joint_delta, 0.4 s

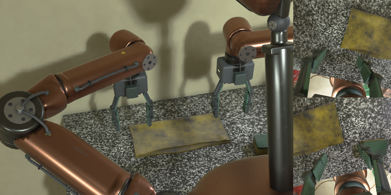R joints 137 61 -86 116 119 -86 83, 591 -70 143, 6 0 -100, -2 -100 0, 84. L joints 136 82 -91 120 118 -89 63, 604 236 143, 5 -1 -100, -2 -100 0, 84. Torso joints 117. Camera -415 348 929, 82 -13 -56, -19 -98 -5

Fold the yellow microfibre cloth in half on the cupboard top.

R518509508486526478488500 L521505505485521473490500
